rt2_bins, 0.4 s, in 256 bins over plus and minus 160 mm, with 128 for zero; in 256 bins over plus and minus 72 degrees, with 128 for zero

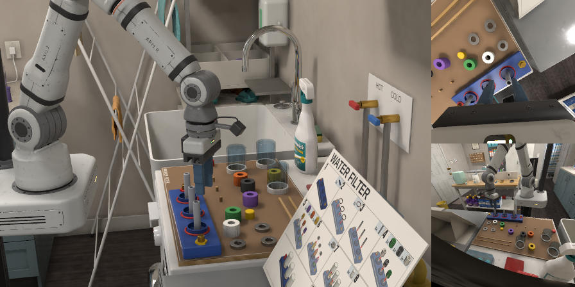R 468 -225 151, 0 0 -100, -39 -92 0, 38. Base. Camera 449 -1549 708, 3 94 -33, 100 -5 -3

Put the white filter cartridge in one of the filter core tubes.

0 170 145 80 128 128 128 140 128 128 128
